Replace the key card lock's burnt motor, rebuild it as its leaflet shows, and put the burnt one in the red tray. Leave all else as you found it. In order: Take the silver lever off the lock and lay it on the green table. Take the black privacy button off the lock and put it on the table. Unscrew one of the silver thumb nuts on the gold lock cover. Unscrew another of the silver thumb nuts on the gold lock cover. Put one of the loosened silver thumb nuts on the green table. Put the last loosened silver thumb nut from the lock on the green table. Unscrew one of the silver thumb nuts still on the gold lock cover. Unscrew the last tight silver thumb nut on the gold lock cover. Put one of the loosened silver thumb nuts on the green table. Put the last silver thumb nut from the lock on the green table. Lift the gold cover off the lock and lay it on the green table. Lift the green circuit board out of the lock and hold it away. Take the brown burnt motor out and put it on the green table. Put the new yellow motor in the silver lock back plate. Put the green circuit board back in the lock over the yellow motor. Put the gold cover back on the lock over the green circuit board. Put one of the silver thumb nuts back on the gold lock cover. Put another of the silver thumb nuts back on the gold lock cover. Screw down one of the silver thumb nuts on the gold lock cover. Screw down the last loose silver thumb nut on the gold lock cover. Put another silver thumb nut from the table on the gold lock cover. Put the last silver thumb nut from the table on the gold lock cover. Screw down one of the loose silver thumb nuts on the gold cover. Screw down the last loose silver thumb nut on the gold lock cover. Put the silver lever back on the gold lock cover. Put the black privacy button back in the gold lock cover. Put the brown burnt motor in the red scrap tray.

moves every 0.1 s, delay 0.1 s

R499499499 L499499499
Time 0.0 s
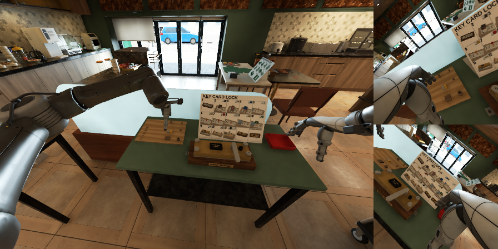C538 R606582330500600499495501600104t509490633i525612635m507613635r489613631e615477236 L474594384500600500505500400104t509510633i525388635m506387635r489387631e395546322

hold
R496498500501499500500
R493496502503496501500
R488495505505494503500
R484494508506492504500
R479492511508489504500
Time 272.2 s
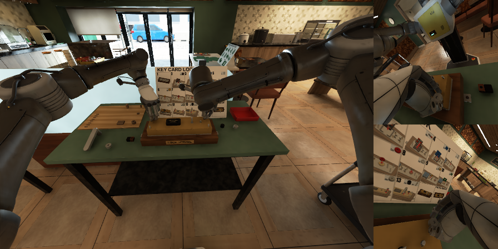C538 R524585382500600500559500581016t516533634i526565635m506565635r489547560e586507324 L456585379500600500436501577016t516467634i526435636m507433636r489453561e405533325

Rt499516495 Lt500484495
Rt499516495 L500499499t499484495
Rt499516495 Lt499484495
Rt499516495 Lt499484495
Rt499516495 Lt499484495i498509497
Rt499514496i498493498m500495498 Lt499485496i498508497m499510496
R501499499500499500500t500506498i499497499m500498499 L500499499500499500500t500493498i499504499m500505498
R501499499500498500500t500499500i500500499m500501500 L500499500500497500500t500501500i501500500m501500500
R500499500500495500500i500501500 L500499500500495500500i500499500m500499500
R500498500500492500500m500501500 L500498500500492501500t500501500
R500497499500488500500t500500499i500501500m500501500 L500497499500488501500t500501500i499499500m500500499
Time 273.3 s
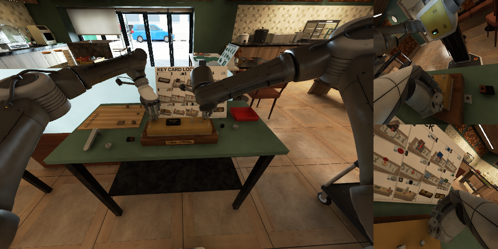C538 R524585383500600499555501584020t515531634i526566635m506567635r489547560e587508324 L456585380500600499432501573020t515468634i526433636m507431637r489453561e404533324

R500497499501484500500t500499500i500502500m500502500 L500497499501483500500t500502500i500499500m500499500
R501497499501473501500t499495500i500506500m500507500r500499502 L500497499501473499500t499505500i500494499m500495499r500501502e477494489
R500498498500462501500t499494500i500508500m500507500r500498505 L501498499500462500500t499506500i499491499m499493499r500502505
R501498498500455500500r500499506e535509485 L501498498500455500500t499504500i499492499m499495499r500503507
R501498499500453501500t500499500r500499506 L500498498501453499500t500501500i500497500m500499500r500502507
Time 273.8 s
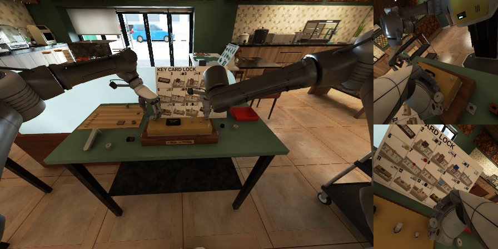C538 R524584383501600499508501600032t514525634i526573635m506574635r489545564e598510319 L456585380499600499405499532033t515474634i526425635m507425635r489455564e393530318

R500499499500453501500t500502501r500499505 L499498498501453499500i500501500r500501505e471478472
R501500499499453501500r500498504 L500499498501453499500r500500503
R501499500499456501500t500501500i499500500r500499503 L500499499501455499500e489467477
R501498500500459502500 L501498499502459499500e501461482
R500498500500461501500e502517506 L501498498502462500500
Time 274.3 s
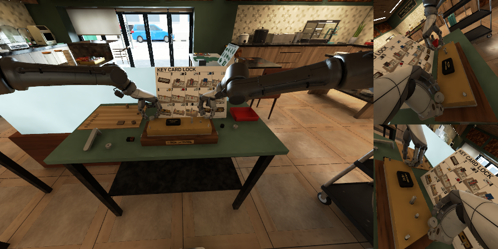C538 R524584383502600499431502572032t515526634i526575635m506575635r489544571e610512313 L455585380499600499414498450033t515474634i525425635m507425636r489457571e379516304

R500498500500463501500e503536513 L500499497501463500500
R500499499499464501500 L501500497501464499500e500498499
R500499499499461501500 L501500498501461500500
R498499499499456500500 L499500499501456500500
R498499498499454500500 L501499499501454500500
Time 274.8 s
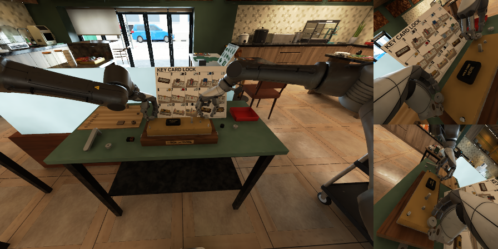C538 R524584383501600501400501508033t515526634i525575635m506575635r489544571e610525318 L455584380500600499468499405033t515474634i525425635m507425636r489457571e381506300

R499499498499453500500 L501499499501454500500
R500500498499453499500e453517527 L501499498501453501500
R499500498498453499500 L500499498500453502500
R499500498498461499500e452503518 L500500499500461502500e539493520
R499502498499472499500 L501502499500473502500
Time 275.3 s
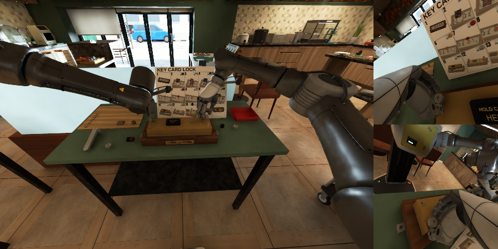C538 R523584383499600501429500430033t515526634i525575635m506575635r489544571e591535331 L455584379501600500550499414033t515474634i525425635m507425636r489457571e394504309

R499500498500485498500 L501501498500484501500
R499500498500494498500
hold
hold
Ri500501500m500499500 Lt500499500i500499501m500501500
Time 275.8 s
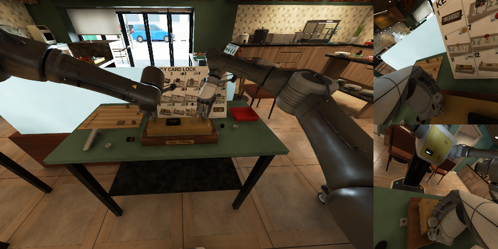C538 R523584382501600501444501417033t515526634i525575635m506575635r489544571e582535334 L456585379500600500566500425033t515474634i525425635m507425636r489457571e402503313

Rt501504500i500497500m500496500 L499500499t501496500i500503501m500505500
R500499498500501500500m500495500 L499500499500501501500t501495500i500505500m500506500
Rt501504500i500496500m500495500 Lt501495500i500507500m500506500
R500499498500502500500t501503500i500496500m500495500 L500499499500501500500t500500499i500506500m500506500
R500499499500502500500t500503500i500496500m500495500 L500499500500502500500t500501500i500506500m500506500
R500499499500503500500t500503500i500496500m500495500 L500499500500503500500i500507500m500506500
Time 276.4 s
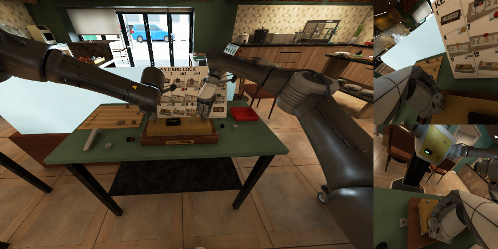C538 R523584382501600500442501418023t515531634i525571635m506568636r489544571e582535334 L455585379499600500565500424022t515470634i526431636m507432636r489457571e402503313

R500499499500505500500t501504500i500496500m500500499 L500499500500505500500i500506499m500500499
R501499499500508500500i500499500m500498499 L501499499500508500500
R501499499500512500500t501511497i499496498m500494497r500500498e508497497 L501500499500512499500t501490498i499504499m499506498
R501499499500521500500t501514496i499494498m500491497r500500497 L500499498500522499500t502483496i499507498m499510497r500500497
R501499499501532500500t501514495i499493498r500500497 L500499498500532500500t501485496m500508497e473506487
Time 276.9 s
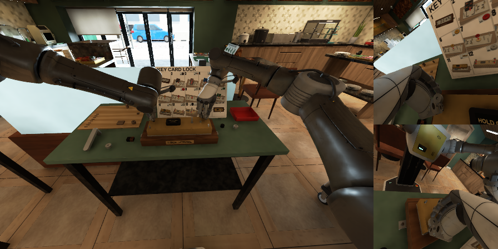C538 R523584382501600500432501426018t516533634i526568635m506566635r489544571e586534332 L455585380499600500555500417019t515471634i526436636m507435635r489457571e399504311

R501499499501537501500t501515495i499492498m500491497r500500497 L500499498500536500500t501484496i498508497m500508497r500500497
R501499499501538501500t501517494i498491497m500491496r500500497e533491483 L500499498500537499500t501482495i498509496m500509496r500500497
R500499499500538501500t501518494i498491497m499490496r500500497 L499499498500538499500t502481494i498511496m499510496r500500497
R500498498501538501500t501518494r500501497 L499499498500538499500t502479493i498512496m499511495r500500497e480506487
R501498498501538501500t501518494r500501497 L499499499500538499500t502480494m499512495r500499497
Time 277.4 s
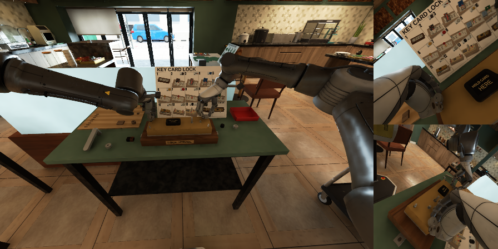C538 R523585383502600499402502482016t516534634i525568635m507565635r489544565e603529324 L456585380499600500494500400017t515469634i526436636m507436636r489457566e384508304

R501499498501537501500t501519493m500492496r500501497e516476482 L499499499500538499500t501480494i497513495r500499497
R500499498501537501500t501518494r500501497 L499499499500537499500t501480494
R500499498501536500500t501518494 L498499499500536499500t501480494r500499498
R500499498501536500500t501518494r500501499 L498499499499536499500t501480494
R500499498501537500500t501518494i499490497 L499499499499537500500t501481494r500499499
